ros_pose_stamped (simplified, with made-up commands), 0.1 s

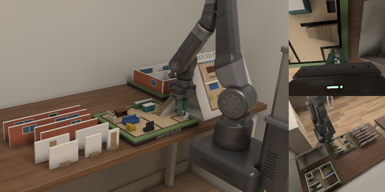R 329 4 847, -2 0 -100, -1 -100 0, 15. Base. Camera -667 1121 1460, 70 -63 -35, -65 -76 6
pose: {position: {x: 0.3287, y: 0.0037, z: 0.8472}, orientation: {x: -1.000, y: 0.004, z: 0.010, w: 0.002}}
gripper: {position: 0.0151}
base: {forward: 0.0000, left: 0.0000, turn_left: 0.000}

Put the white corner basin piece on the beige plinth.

pose: {position: {x: 0.3291, y: 0.0038, z: 0.8504}, orientation: {x: -1.000, y: 0.004, z: 0.009, w: 0.002}}
gripper: {position: 0.0055}
base: {forward: 0.0001, left: 0.0001, turn_left: 0.000}
